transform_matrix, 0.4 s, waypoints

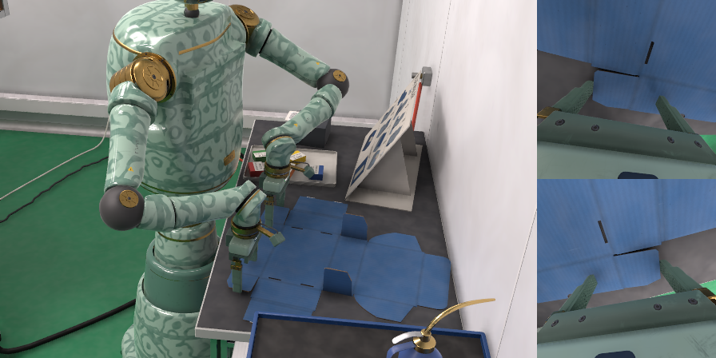R 327 -252 875, -2 4 -100, 16 -99 -4, 110. L 282 13 875, 1 -6 -100, 17 -98 6, 110. Base. Camera 919 -1425 1912, -36 78 -51, 90 43 3
right matrix: 0.987 0.162 -0.018 0.327 0.163 -0.986 0.037 -0.252 -0.012 -0.040 -0.999 0.875; gripper: 0.110
left matrix: 0.985 0.170 0.009 0.282 0.170 -0.984 -0.058 0.013 -0.001 0.059 -0.998 0.875; gripper: 0.110
base: 0.000 0.000 0.000

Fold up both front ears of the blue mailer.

right matrix: 0.986 0.163 -0.029 0.324 0.166 -0.980 0.108 -0.231 -0.010 -0.111 -0.994 0.910
left matrix: 0.985 0.170 0.019 0.284 0.171 -0.978 -0.122 -0.006 -0.002 0.123 -0.992 0.912
